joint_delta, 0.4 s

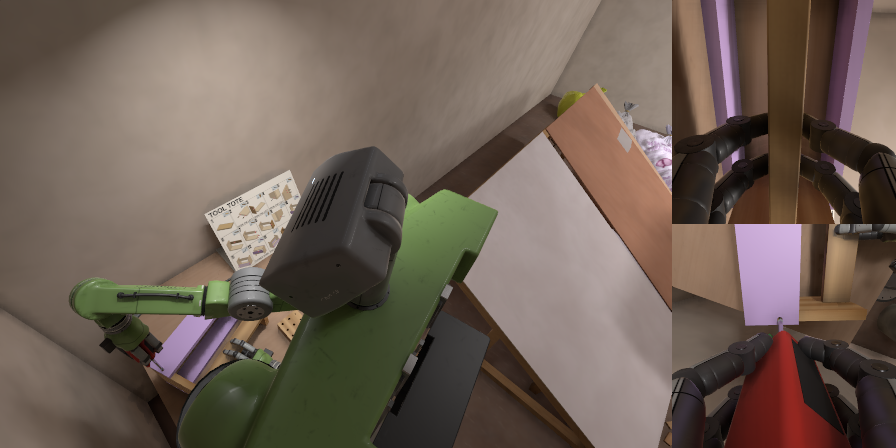R joints -43 46 34 26 53 -134 -98, 510 219 311, -3 5 -100, -98 -20 2, 17, tips 23 -15 144, 18 18 146, -18 15 145, -18 -17 145. L joints -61 -21 33 39 -76 -90 -22, 435 51 85, 98 18 0, 0 0 100, 11, tips 19 13 145, 18 -13 145, -18 -13 146, -18 14 146. Torso joints 836. Base. Camera -54 210 1158, 36 -57 -74, -82 -56 3

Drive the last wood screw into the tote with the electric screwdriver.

R500499485502487513498485t496532480i500450464m500455466r500547465 L501498501501499501501489t500466478i499546464m499548460r499453463 B500500500
